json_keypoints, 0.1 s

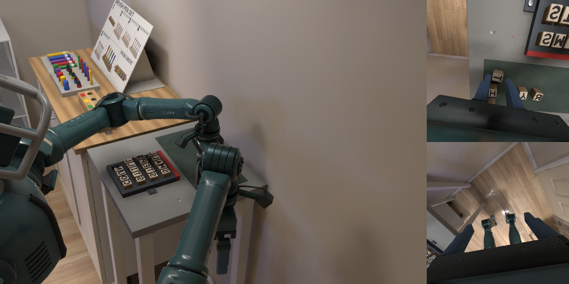R 478 -65 169, 0 0 -100, 0 -100 0, 110. L 509 322 53, -1 0 -100, -24 97 0, 31. Base. Camera 359 -667 837, 14 82 -56, 99 -14 3
{"right": {"points": [478.2, -64.7, 288.8, 478.3, 0.3, 168.8, 478.2, -129.7, 168.8]}, "left": {"points": [509.1, 321.6, 172.9, 502.3, 346.6, 53.0, 514.7, 297.3, 52.8]}, "base": [0.0, 0.0, 0.000]}

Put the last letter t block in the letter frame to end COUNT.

{"right": {"points": [478.0, -64.5, 288.9, 478.0, 0.5, 168.9, 477.9, -129.5, 168.9]}, "left": {"points": [508.8, 322.1, 169.9, 502.8, 347.3, 50.0, 515.4, 298.0, 49.8]}, "base": [-0.1, 0.0, 0.000]}
